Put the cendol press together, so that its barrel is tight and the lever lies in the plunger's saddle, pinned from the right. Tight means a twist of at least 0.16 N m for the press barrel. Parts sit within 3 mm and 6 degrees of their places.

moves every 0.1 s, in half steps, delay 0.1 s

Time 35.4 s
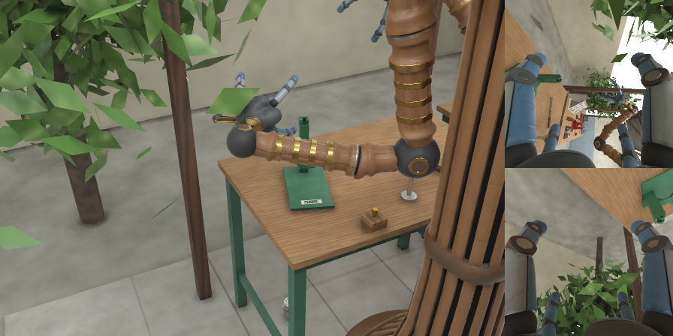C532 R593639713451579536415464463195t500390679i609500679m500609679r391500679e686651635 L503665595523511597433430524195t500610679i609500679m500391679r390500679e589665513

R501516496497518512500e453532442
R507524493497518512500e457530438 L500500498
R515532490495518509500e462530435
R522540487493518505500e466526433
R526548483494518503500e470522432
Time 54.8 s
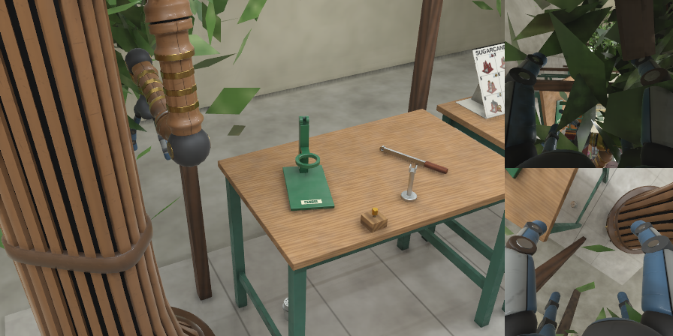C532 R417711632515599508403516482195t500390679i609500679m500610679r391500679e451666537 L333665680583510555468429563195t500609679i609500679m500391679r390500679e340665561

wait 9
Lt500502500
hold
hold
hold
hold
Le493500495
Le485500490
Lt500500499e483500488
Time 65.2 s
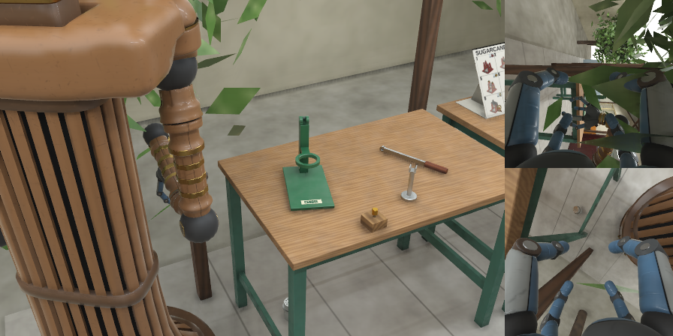C532 R428775636526596511405528488105t500438679i562500678m500562679r439500678e452730537 L339741656583510554468429563110t500565679i565500679m500436679r435500679e319717523

R500538498e500540500 L500538498e500540500
R500538500e500540500 L500538498e500540500
R502540500e500540500 L502538498e500540500
R502538498e500540500 L502538498e498540500
R500538498e500540500 L500538498e498540500
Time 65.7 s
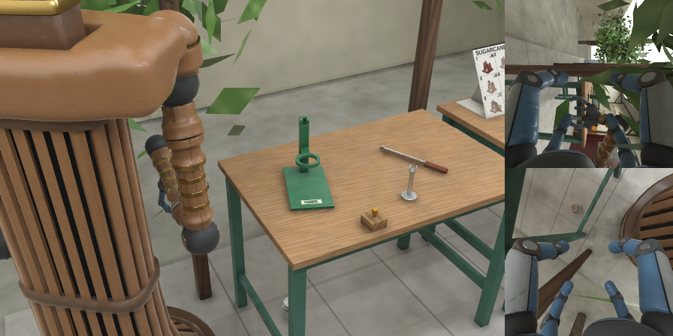C532 R428786637526596511405528488105t500438679i562500678m500562679r439500678e452741537 L339752656583510554468429563110t500565679i565500679m500436679r435500679e319728523

R500540498e500540500 L500540498e500540500
R500542500e500540500 L500540500e500540500
R500538500e500540500 L500538500e500540500
R500538498e500540500 L500538498e500540500
R500540498e500540498 L500540498e500540500
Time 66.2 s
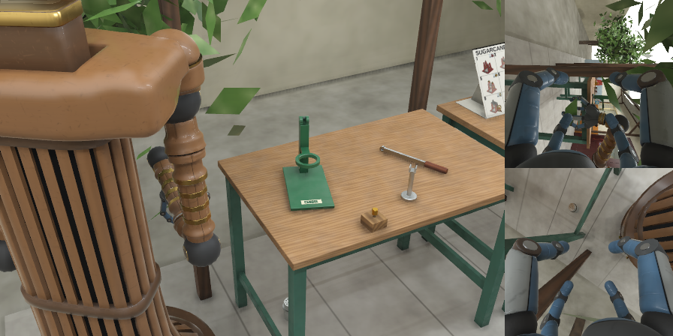C532 R428798637526596511405528488105t500438679i562500678m500562679r439500678e452752537 L339764656583510555468429563110t500565679i565500679m500436679r435500679e319739523

R500538498e500540500 L500538498e500540500
R502532500e500540502 L502532498e500540500
R500524500e500538502 L502524498e500538498
R500518498e500528502 L500518500e500528500
R500514498 L500512500
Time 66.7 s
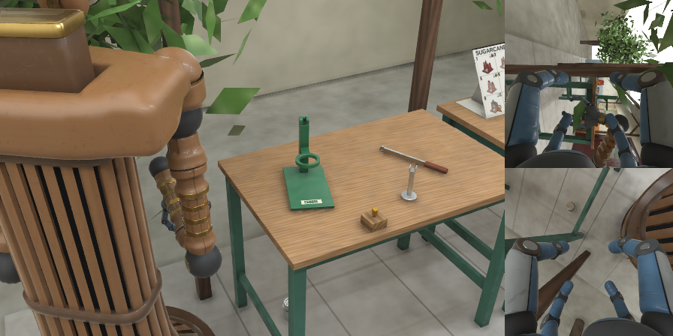C532 R428807637526596511405528488105t500438679i562500678m500562679r439500678e452764537 L339773656583511554468429563110t500565679i565500679m500436679r435500679e319750523

L500508498
R500504498 L500504498
hold
hold
hold
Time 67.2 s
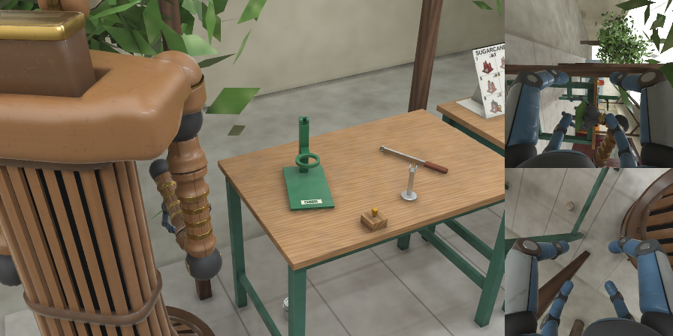C532 R428809636526596511405528488105t500438679i562500678m500562679r439500678e452765537 L339775656583510555468429563110t500565679i565500679m500436679r435500679e319752523

R500502500e500508500 L500502498e498508498
R500508500e500514500 L500508498e498514498
R502516500e500520500 L502516498e500520500
R502526498e500526500 L502524500e500526500
R500536498e500536500 L500534500e500536500
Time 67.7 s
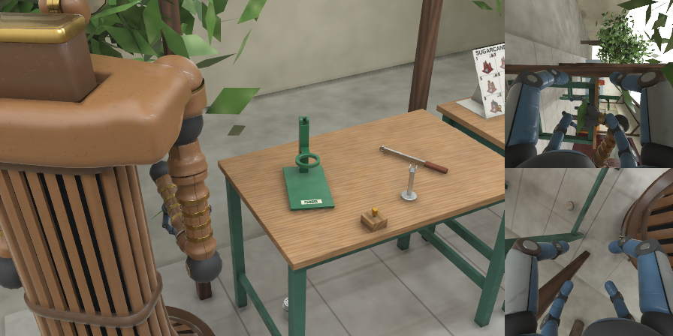C532 R428812637526596511405528488105t500438679i562500678m500562679r439500678e452768537 L339778656583511554468429563110t500565679i565500679m500436679r435500679e319754523

R500542500e500540498 L500542498e500542500
R500548500e500540498 L500548498e502542502
R500548498e501538496 L500548498e500540502
R500542498e500538498 L500542500e500540502
R500538500e500540500 L500538500e500540500
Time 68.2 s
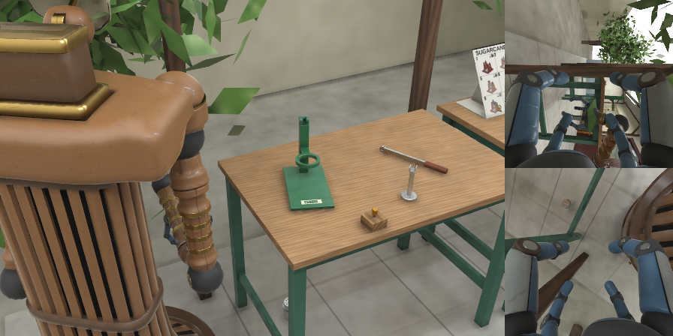C532 R428825636526596511405528488105t500438679i562500678m500562679r439500678e452778537 L339791656583510554468429563110t500565679i565500679m500436679r435500679e319765523

R500538500e500540500 L500540498e500540500
R500540498e502540498 L500540498e500540500
R500538498e502540498 L502538498e500540500
R500540500e500540500 L502538498e500540500
R502538500e500540500 L500538498e500540500
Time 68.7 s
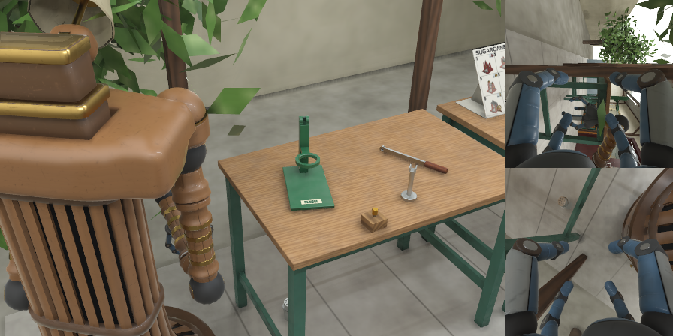C532 R428836636526596511405528488105t500438679i562500678m500562679r439500678e452790536 L339802656583510554468429563110t500565679i565500679m500436679r435500679e319776523

R502540498e500540498 L500540500e500540500
R500538498e500540498 L500538500e498540500
R500540500e500540500 L500538498e500540500
R500538500e500540500 L500538498e500540500
R500538498e500540500 L500540500e500540500
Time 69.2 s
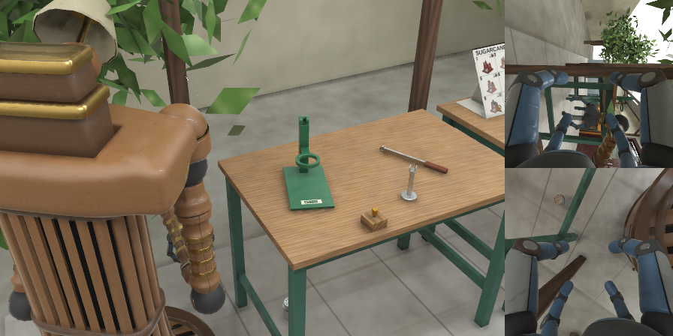C532 R428847636526596511405528488105t500438679i562500678m500562679r439500678e452801536 L339813656583511555468429563110t500565679i565500679m500436679r435500679e319788523

R500540498e500540500 L500540500e500540500
R500540500e500540500 L500540498e500540500
R500538500e500540500 L500538498e500540500
R500538500e500540500 L500536500e500540500
R500538500e500540500 L502536500e500540500
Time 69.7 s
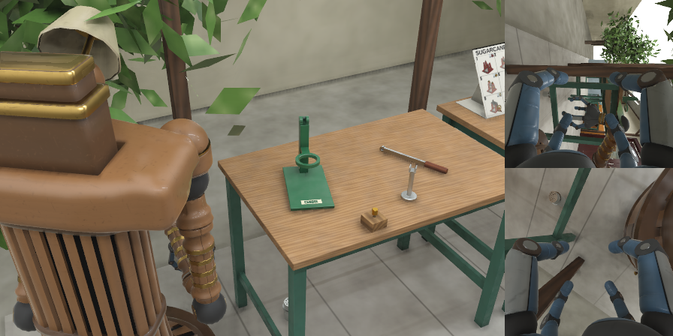C532 R428858636526596511405528488105t500438679i562500678m500562679r439500678e452812537 L339825656583510554468429563110t500565679i565500679m500436679r435500679e319799523

R500538498e500540500 L502538498e500540500
R500540498e500540498 L500540498e500540500
R500538500e500540500 L500538500e500540500
R500536500e500540500 L500534500e500540500
R500530500e500540502 L500528498e498538498
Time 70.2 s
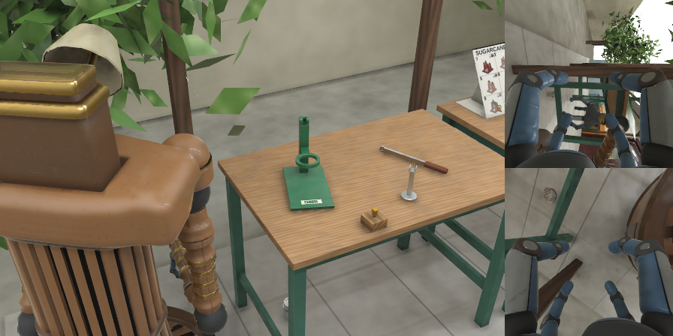C532 R428869636526596511405528488105t500438679i562500678m500562679r439500678e452823537 L339836656583510555468429563110t500565679i565500679m500436679r435500679e319810523

R502520500e500532502 L500520498e498530498
R500510500 L500512500
R500504498 L500504500
hold
hold
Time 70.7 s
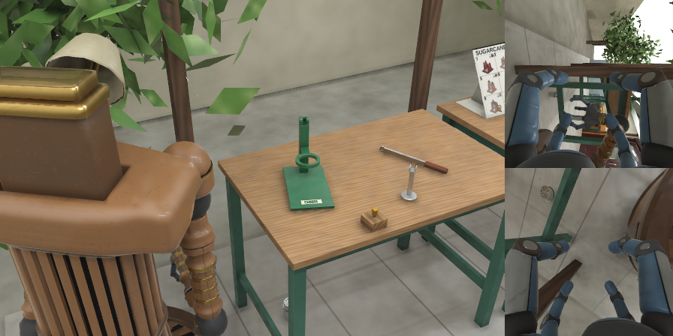C532 R428873636526596511405528488105t500438679i562500678m500562679r439500678e451830537 L339839656583510554468429563110t500565679i565500679m500436679r435500679e319816523

hold
R506500497502500498500
R517500494503500494500
R532498490503500490500
R546494486505500489500
R557492481508500487500
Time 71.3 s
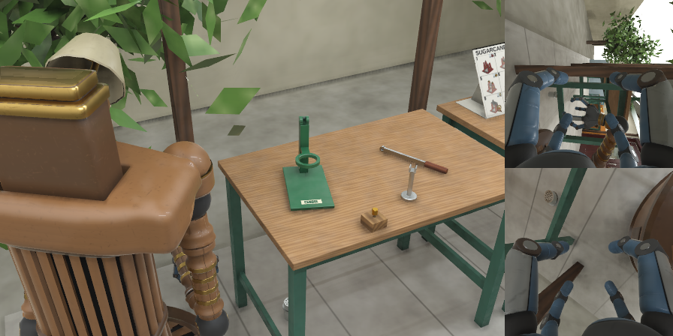C532 R432873635530594513406532488105t500438679i562500678m500562679r439500678e453829534 L339840656583511554468429563110t500565679i565500679m500436679r435500679e319816523

R565494478508500483500
R569496481506500483500
R569496483506500485500
R568498486506500487500
R570500489506500487500
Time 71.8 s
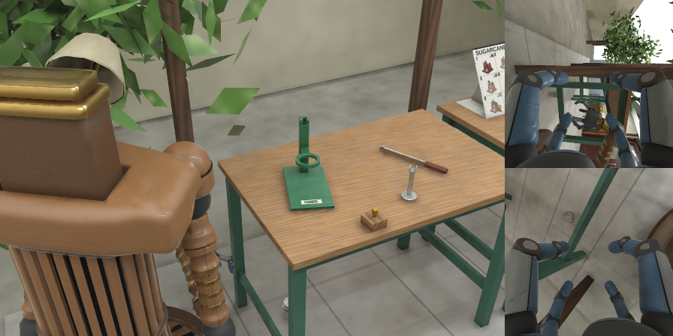C532 R451871630543588518411545490105t500438679i562500678m500562679r439500678e459826523 L339839656583510554468429563110t500565679i565500679m500436679r435500679e319816523

R570502491505500489500
R569502495505500491500
R571502495505500491500
R571504495505500491500
R568504501505500491500
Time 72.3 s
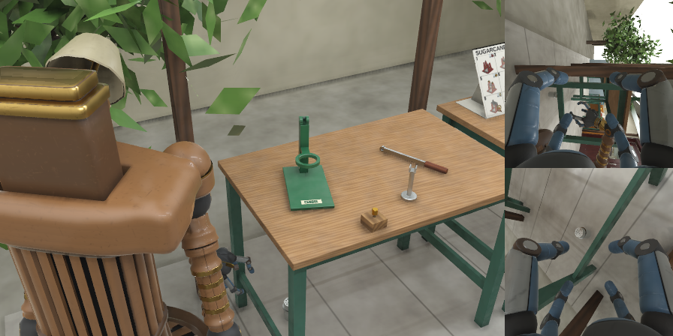C532 R471872628552583522416554493105t500438679i562500678m500562679r439500678e464822514 L339839656583511554468429563110t500565679i565500679m500436679r435500679e319816523

R568504505503500490500
R567504509503500492500
R569506513503500492500
R568508517503500492500
R566508520505500495500
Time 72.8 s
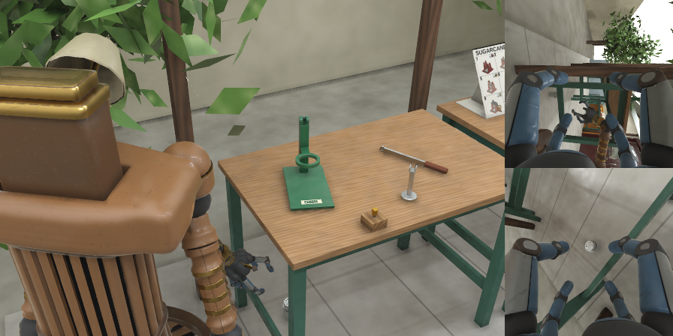C532 R491873630558578524421561494105t500438679i562500678m500562679r439500678e466820511 L339839656583511554468429563110t500565679i565500679m500436679r435500679e319816523

R566510522505500495500e507506509
R566508522503500494500
R560506520503500494500
R550506516
R533504512502500498500
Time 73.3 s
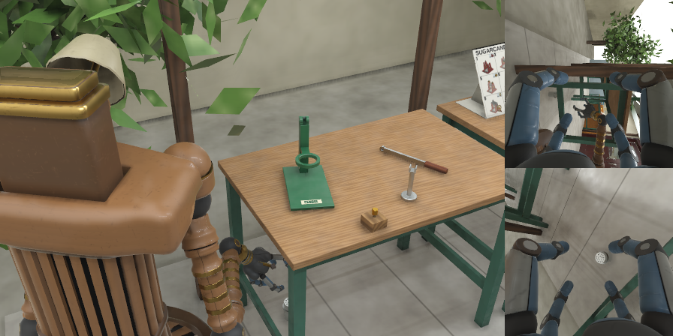C532 R509875636562574526424565496105t500438679i562500678m500562679r439500678e467822514 L339839656583511554468429563110t500565679i565500679m500436679r435500679e319817523

R519502508502498498500
R510500503
hold
hold
hold
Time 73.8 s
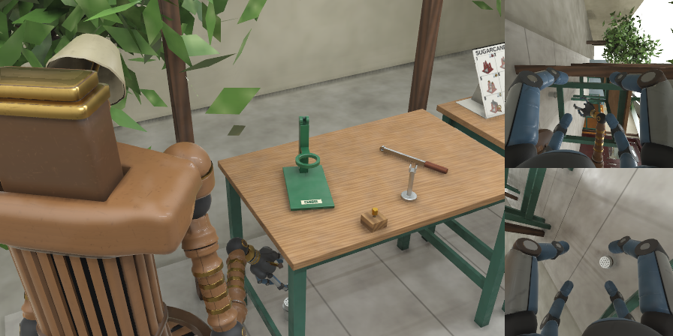C532 R515876638562573527425566496105t500438679i562500678m500562679r439500678e467823515 L339839656583511554468429563110t500565679i565500679m500436679r435500679e319817523

hold
hold
R498498502
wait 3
R506504503t500498500i502500500m500503500r497500500
R513508506
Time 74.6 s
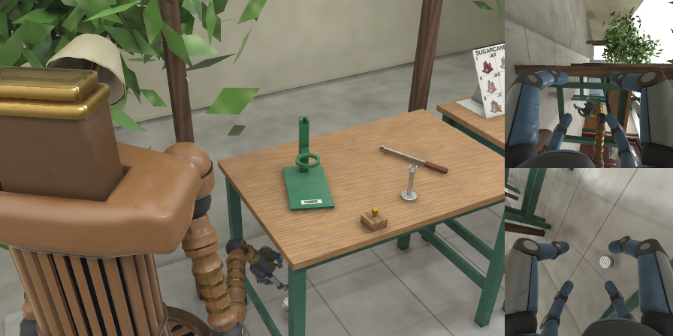C532 R515876638562573527425566496105t500438679i562500678m500562679r439500678e467823515 L339839656583511554468429563110t500565679i565500679m500436679r435500679e319817523

R525512513500502502500m500502500
R536518521498502504500
R543524526497500506500
R547526526497500506500
R549528526497500506500
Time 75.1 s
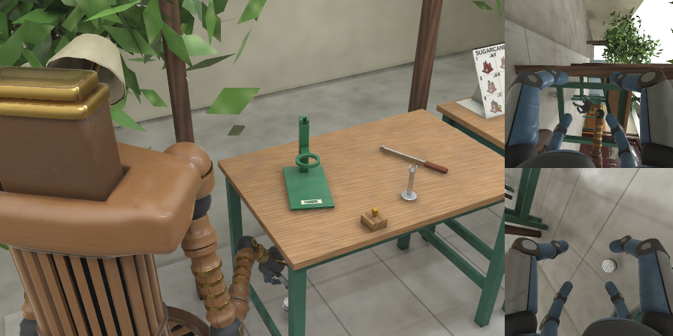C532 R524882643560576525422563495109t500436679i564500678m500564679r436500678e465825522 L339840656583511555468429563110t500565679i565500679m500436679r435500679e319817523

R545530528499500506500
R539534529497500510500
R531536528494500513500
R523542527494500517500
R517548524494500519500
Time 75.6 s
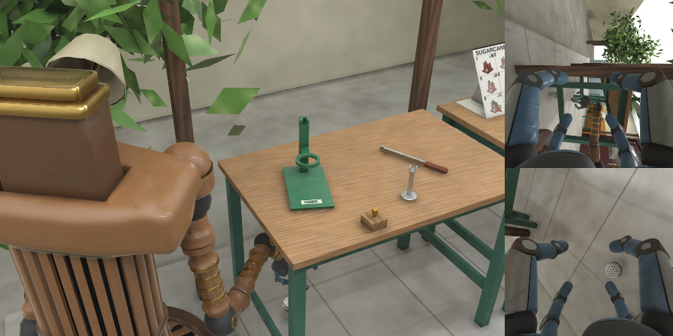C532 R535892651552583521416554493109t500436679i564500678m500564679r436500678e459829538 L339840656583511555468429563110t500565679i565500679m500436679r435500679e319817523

R507552523491500521500
R497554522489500525500
R492554519489500525500
R486556516489500525500
R480554514491500523500
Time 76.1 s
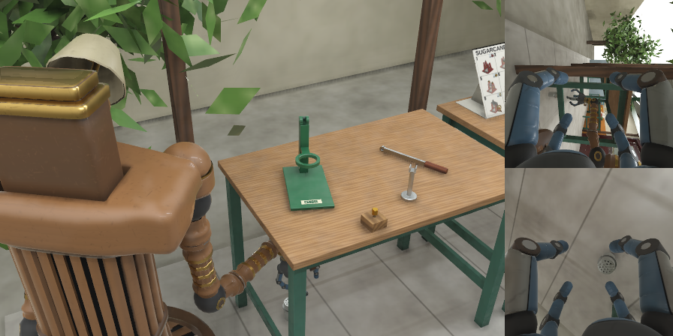C532 R535908657531594513406532488109t500436679i564500678m500564679r436500678e448831565 L339840656583511555468429563110t500565679i565500679m500436679r435500679e319817523

R476554511491500523500
R473554507489500523500e494478582
R471552506489500523500
R471546504492500519500
R475538503492502515500
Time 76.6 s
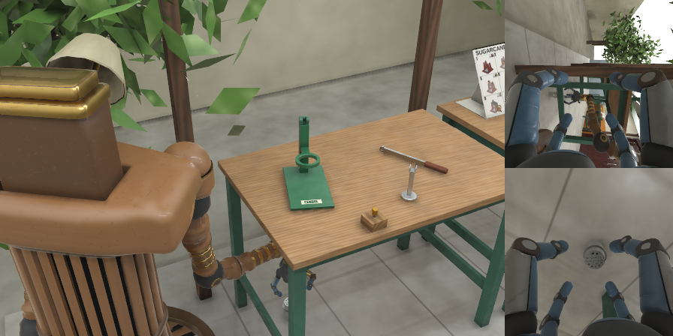C532 R527924659508600504401509486109t500436679i564500678m500564679r436500678e446825588 L339840656583511555468429563110t500565679i565500679m500436679r435500679e319816523

R484524502495502511500
R492512503497500508500
R496506501
R498500500
hold
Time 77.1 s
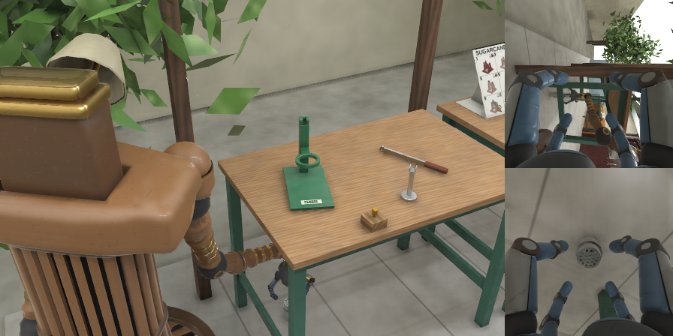C532 R523930660500600500401500486109t500436679i564500678m500564679r436500678e449822596 L339840656583511555468429563110t500565679i565500679m500436679r435500679e319816523

hold
R500504500t500503500i498500500m500497500r502500500
R500512500t500508500i492500500m500492500r508500500
R500524500t500502500i497500500m500497500r503500500
R500534500500500500500t500511498i483500497m500484497r517500497
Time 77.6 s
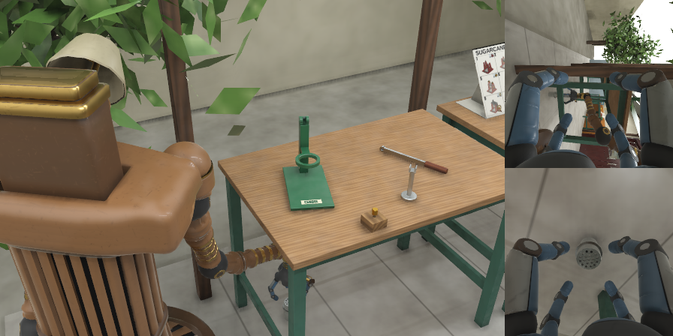C532 R523932660500600500401500486100t500440679i560500678m500560679r440500678e450822597 L339840656583511554468429563110t500565679i565500679m500436679r435500679e319816523

R500542500t500503500i498500500m500497500r502500500
R500548498t500504501i497500501m500496501r503500501
R500550498500500500500t500504500i495500500m500495500r505500500
R502546500t500514497i480500495m500480495r520500495
R502542500t500503500i497500500m500496500r503500500
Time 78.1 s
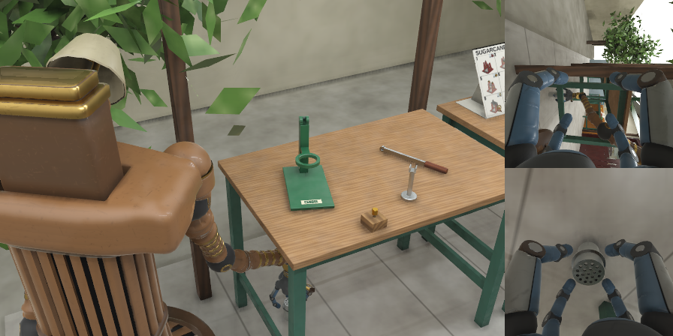C532 R523945660499600499401499486084t500447678i551500678m500551678r448500678e456819602 L339840656583511554468429563110t500565679i565500679m500436679r435500679e319816523

R500536500t500496501i506500502m500506502r494500502
R500524500i511500503m500512503r488500503
R500512500m500507501r493500501
R500504500i502500500r498500500
R500500500
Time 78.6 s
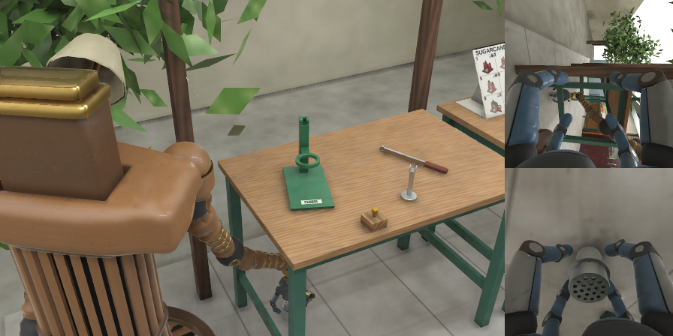C532 R523953659500600500401499486088t500447679i554500679m500554679r446500679e465816605 L339840656583511554468429563110t500565679i565500679m500436679r435500679e319816523

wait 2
Rt500502500i497500500m500497500r502500500
Rt500505500i495500500m500495500r505500500
Rm500495500
Rt500505500i495500500m500495500r505500500
Rt500505500i495500500m500495500r505500500
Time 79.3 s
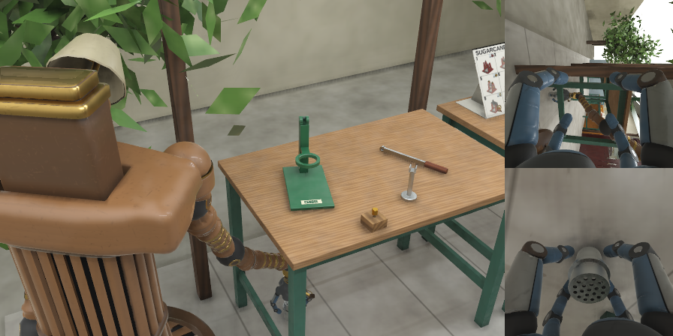C532 R523953660500600500401500486080t500450679i550500679m500550679r449500679e465816605 L339840656583511554468429563110t500565679i565500679m500436679r435500679e319816523

Ri495500500m500495500r505500500
Rt500505500i495500500m500495500r505500500
Rt500504500i495500500m500495500r505500500
Rt500504500i495500500m500495500r504500500
Rt500504500i495500500m500495500r505500500
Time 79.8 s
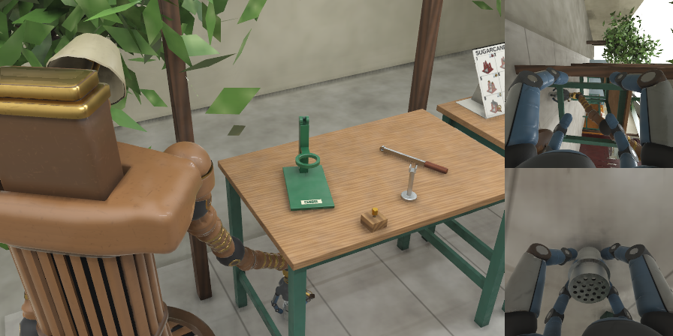C532 R523953660500600500401500486066t500457679i543500679m500543679r456500679e465816605 L339840656583511554468429563110t500565679i565500679m500436679r435500679e319816523

Rt500504500i495500500m500495500r505500500
Rt500504500i495500500m500495500
Rt500504500i500500501m500495500r505500500
Rt500499500i501500500m500499500r505500500
Rt500502499i496500498m500496498r502500499
Rt500505498i490500496m500491496r506500497
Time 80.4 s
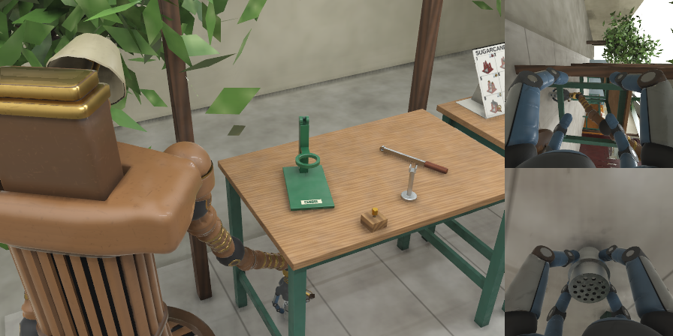C532 R523953660500600500401500486057t500461679i539500679m500538680r463500679e465816605 L339840656583511554468429563110t500565679i565500679m500436679r435500679e319816523

Rt500509497i487500495m500488495r509500496
Rt500508497i488500496
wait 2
R500494500r509500496
R500492500
R500492500
R500490500
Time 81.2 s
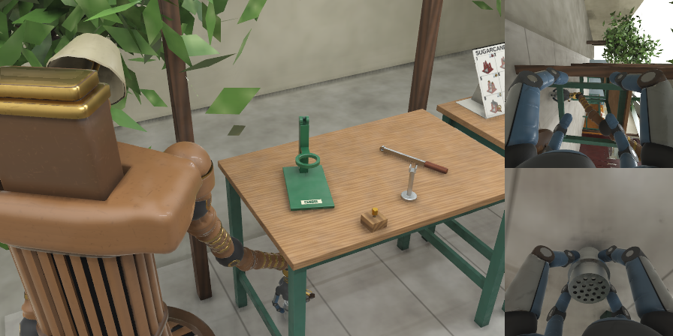C532 R523952660500600500401500486054t500463679i537500679m500537679r463500678e464816605 L339840656583511554468429563110t500565679i565500679m500436679r435500679e319816523

R500490500
R498490500e490500503
R498490500
R500490500
R500494498
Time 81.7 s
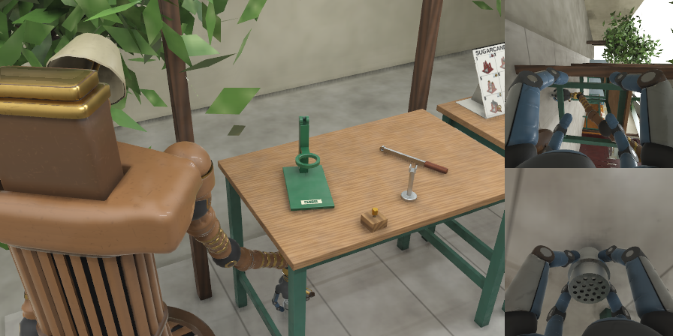C532 R523950660500600500401500486054t500463679i537500679m500537679r463500678e461817605 L339840656583511555468429563110t500565679i565500679m500436679r435500679e319816523

hold
hold
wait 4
R500490500
R500480500
R500470500
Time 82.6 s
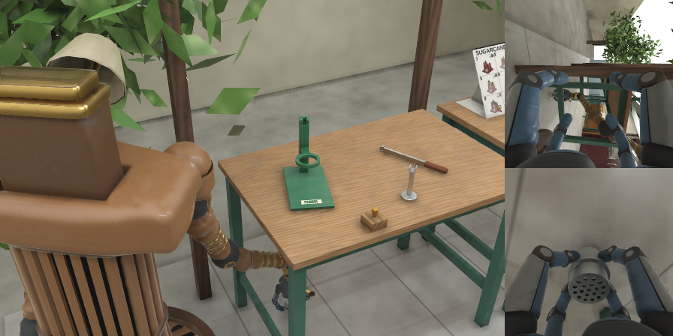C532 R523949659500600500401500486054t500463679i537500679m500537679r463500678e460817604 L339840656583511554468429563110t500565679i565500679m500436679r435500679e319816523

R502458500
R502448500
R504442501
R506440499502500498500e470512480
R508440499503500494500
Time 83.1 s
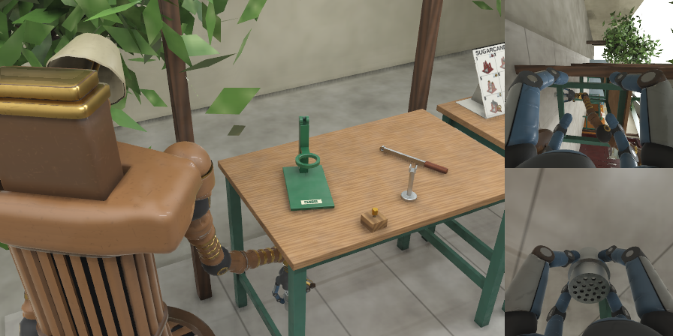C532 R524935660501600500401501486054t500463679i537500679m500537679r463500678e453821599 L339840656583511554468429563110t500565679i565500679m500436679r435500679e319816523

R511442495503500490500
R517444496505500489500
R523448495508500485500
R525448493508500481500
R523448491509500479500
